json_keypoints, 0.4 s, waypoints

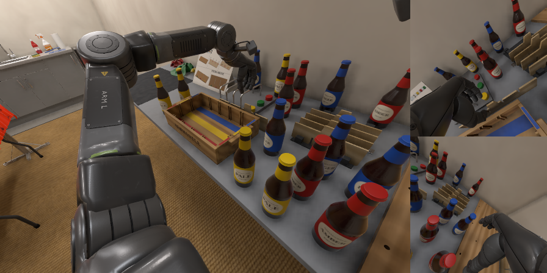R 436 25 1082, 0 0 -100, 100 0 0, 96, tips 15 -12 123, 21 106 124, 4 106 125, -13 107 122, -28 104 102. L 574 483 982, -1 0 -100, -100 -5 1, 28, tips 15 -26 125, 21 -69 126, 4 -68 125, -12 -68 122, -28 -72 109. Base. Head 54 35. Camera 129 74 1270, 37 66 -65, 80 -58 -14
{"right": {"points": [436.5, 25.3, 1202.3, 378.3, 25.0, 1082.4, 494.3, 25.0, 1082.2], "thumb": [14.9, -11.9, 123.1], "index": [21.1, 105.6, 124.2], "middle": [3.9, 106.2, 125.3], "ring": [-12.6, 106.7, 121.6], "little": [-28.2, 104.3, 102.2]}, "left": {"points": [575.4, 483.6, 1101.6, 550.1, 482.0, 981.9, 597.8, 484.5, 981.3], "thumb": [15.1, -25.6, 124.5], "index": [20.9, -68.7, 125.6], "middle": [4.1, -67.9, 125.4], "ring": [-12.5, -67.6, 121.7], "little": [-27.6, -72.1, 109.3]}, "base": [0.0, 0.0, 0.000], "head": [0.951, 0.618]}

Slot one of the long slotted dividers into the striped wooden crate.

{"right": {"points": [436.4, 25.3, 1202.5, 378.2, 25.1, 1082.6, 494.2, 25.1, 1082.4]}, "left": {"points": [592.6, 484.4, 1055.9, 576.2, 483.3, 935.9, 608.9, 485.0, 935.9], "thumb": [15.7, -33.1, 122.5], "index": [21.0, -62.4, 124.1], "middle": [4.1, -64.5, 124.9], "ring": [-12.4, -66.7, 121.6], "little": [-27.6, -68.7, 109.3]}}
